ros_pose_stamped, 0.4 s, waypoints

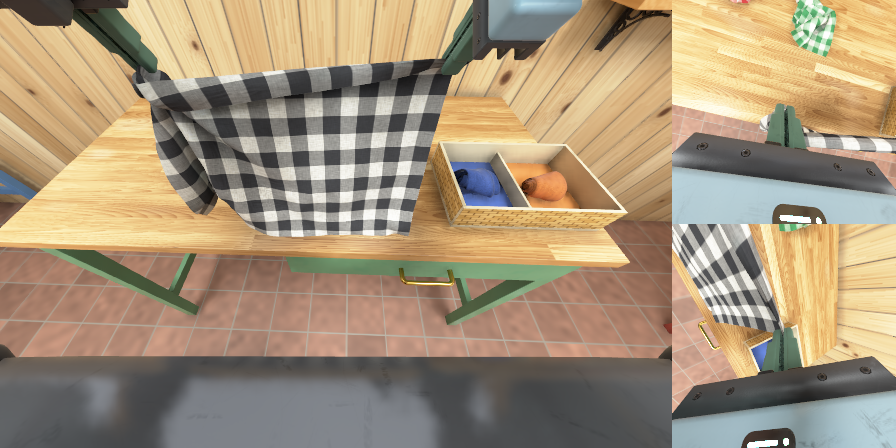R 523 -142 1135, 57 0 -82, 82 0 57, 3. L 520 233 1137, 47 0 -88, 1 -100 0, 2. Base. Head 0 55. Camera 206 0 1243, 57 0 -82, 0 -100 0
right_pose: {position: {x: 0.5234, y: -0.1420, z: 1.1352}, orientation: {x: 0.675, y: 0.674, z: 0.213, w: 0.209}}
right_gripper: {position: 0.0025}
left_pose: {position: {x: 0.5198, y: 0.2332, z: 1.1374}, orientation: {x: -0.970, y: -0.004, z: -0.244, w: 0.001}}
left_gripper: {position: 0.0023}
base: {forward: 0.0000, left: 0.0000, turn_left: 0.000}
head: {pan: 0.002, tilt: 0.960}

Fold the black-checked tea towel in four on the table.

right_pose: {position: {x: 0.5220, y: -0.1420, z: 1.1361}, orientation: {x: 0.675, y: 0.674, z: 0.213, w: 0.210}}
right_gripper: {position: 0.0033}
left_pose: {position: {x: 0.5184, y: 0.2337, z: 1.1381}, orientation: {x: -0.970, y: -0.003, z: -0.244, w: 0.002}}
left_gripper: {position: 0.0034}
base: {forward: 0.0011, left: -0.0005, turn_left: 0.000}
